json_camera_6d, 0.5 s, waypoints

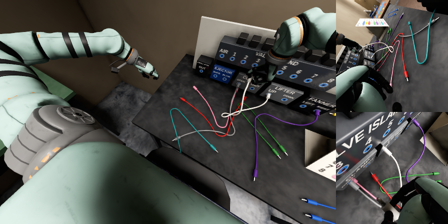R 345 -138 481, -42 10 90, 70 67 25, 2, tips 15 29 90, 16 48 92, 5 38 53. L -79 -164 547, 18 28 94, -94 -25 25, 11, tips 14 -23 91, 14 -56 91, 6 -36 62. Base. Head 30 56. Camera 536, -5 -49 -87
{"right": {"position": [0.345, -0.138, 0.481], "rotation": [0.580, -0.736, 0.350, 0.700, 0.670, 0.248], "gripper": 0.002, "thumb": [0.015, 0.029, 0.090], "index": [0.016, 0.048, 0.092], "middle": [0.005, 0.038, 0.053]}, "left": {"position": [-0.079, -0.164, 0.547], "rotation": [-0.301, 0.929, -0.215, -0.937, -0.246, 0.248], "gripper": 0.011, "thumb": [0.014, -0.023, 0.091], "index": [0.014, -0.056, 0.091], "middle": [0.006, -0.036, 0.062]}, "base": [0.000, 0.000, 0.000], "head": [0.522, 0.977]}

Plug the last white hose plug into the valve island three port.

{"right": {"position": [0.356, -0.154, 0.489], "rotation": [0.573, -0.744, 0.342, 0.708, 0.660, 0.250], "gripper": 0.000, "thumb": [0.017, 0.046, 0.079], "index": [0.018, 0.033, 0.083], "middle": [0.005, 0.038, 0.053]}, "left": {"position": [-0.079, -0.164, 0.547], "rotation": [-0.301, 0.929, -0.215, -0.937, -0.246, 0.248], "gripper": 0.011, "thumb": [0.014, -0.023, 0.090], "index": [0.014, -0.056, 0.092], "middle": [0.006, -0.036, 0.062]}, "base": [0.000, 0.000, 0.000], "head": [0.522, 0.977]}
